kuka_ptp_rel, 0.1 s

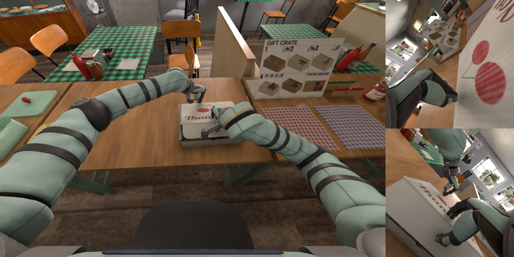R joints 51 35 -42 133 72 -137 115, 444 -86 150, 14 1 -99, 99 7 14, 45, tips 12 10 104, 17 68 105, 4 68 105. L joints 80 27 -67 65 87 -50 16, 627 -36 90, 7 -8 -99, -63 77 -11, 0, tips 11 -34 104, 16 -39 104, 4 -40 105. Torso joints 230. Base. Head 0 47. Camera 145 0 543, 57 0 -82, 0 -100 0

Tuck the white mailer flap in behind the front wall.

R: GRIP(44.9)
L: PTP_REL {A1 -0.23, A2 -0.04, A3 -0.02, A4 -0.09, A5 -0.13, A6 0.22, A7 -0.21}
